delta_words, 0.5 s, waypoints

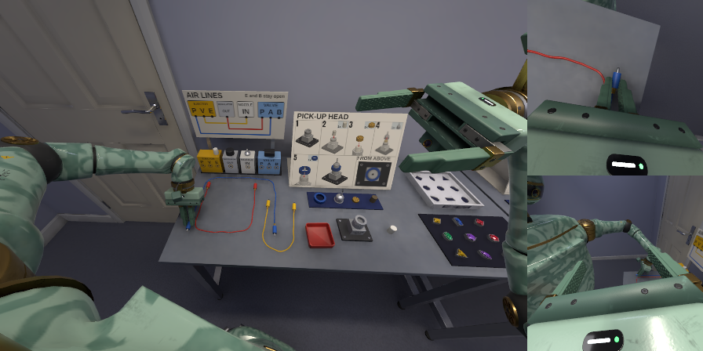R 158 118 201, -99 7 -8, -8 -11 99, 110. L -260 549 314, 1 88 -47, -100 2 2, 12. Base. Camera 570, 0 71 70, 100 0 0

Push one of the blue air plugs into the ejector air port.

R left 1 L left 5 up 43 away 30 ccw 32 tipleft 1 close 12 B500500500
